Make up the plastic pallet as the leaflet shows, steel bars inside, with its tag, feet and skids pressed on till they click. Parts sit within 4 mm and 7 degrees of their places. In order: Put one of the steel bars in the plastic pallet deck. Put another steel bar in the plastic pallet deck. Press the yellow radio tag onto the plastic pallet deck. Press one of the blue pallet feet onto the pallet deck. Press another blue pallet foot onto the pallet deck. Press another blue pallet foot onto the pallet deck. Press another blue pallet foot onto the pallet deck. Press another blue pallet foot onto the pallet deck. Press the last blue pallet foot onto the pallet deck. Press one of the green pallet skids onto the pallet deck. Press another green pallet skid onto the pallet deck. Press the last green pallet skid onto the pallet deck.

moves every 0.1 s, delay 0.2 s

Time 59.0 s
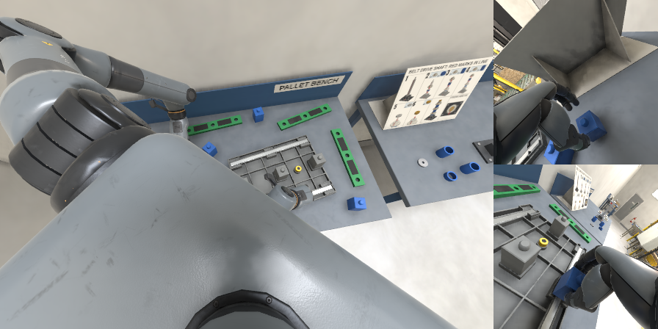C567 R544680290499600499595501533038t516520624i526574625m506574625r486543557e564616204 L431678346499600498493502600060t517492623i527415625m506415624r487459566e407558327 E536568

hold
R501502499 L500508500
R501504499 L499517499
R500505499 L500523499
R499504500 L500525500t500496500i500503500m500503500
R499504500 L500520500t500490500i499508500m500508500
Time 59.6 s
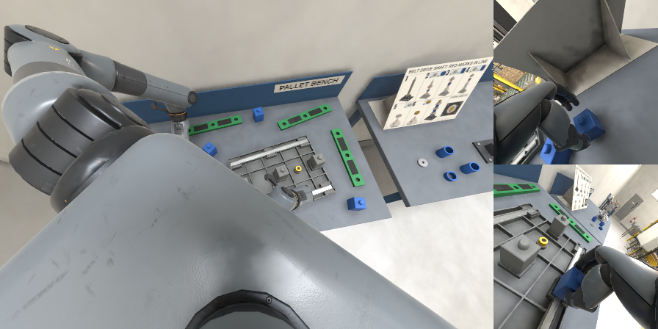C567 R545682290499600499595501533038t516520624i526574625m506574625r486543557e564616204 L431683346499600498493502600060t517492623i527415625m506415624r487459566e409564328 E536568

R500505500 L500513501t500487500i499512500m500512500
R500506499 L500506501t500489500i499512500m500512500
R500506499 Lt500490500i499509500m500512500
R500505500 L500500500t501497499i500502499m500502499
R500506500 Lt502484497i500506498m500506497r500500498
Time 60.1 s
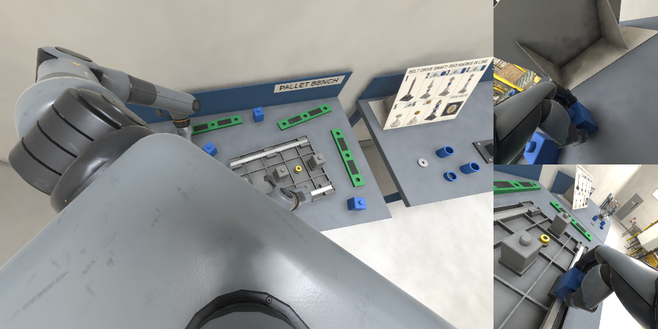C567 R544684290499600499595501533038t516520623i526574625m506574625r486543557e563616204 L431691346499600498493502600040t516482624i526425625m506425625r487459566e411570327 E536568

R500506500 Lt503472493i499512497m500510495r500500497
Lt503471492i499513497m500512496r500500497
R500503499 Lt503470492i499516497m500515496r500500497
R500501499499500500500 Lr500500497
R500499499 Lr500500497
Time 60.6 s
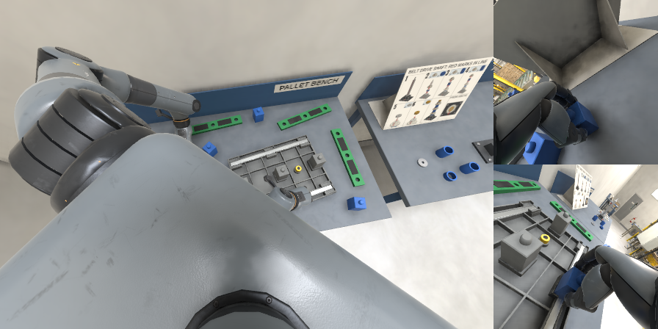C567 R544685290499600500595501532038t516520623i526574625m506574624r486543557e563616205 L431691346499600498493501600038t517480623i526426624m506426624r487459563e411570328 E536568

R500497499 Lr500500497
hold
Lr500499497
hold
hold
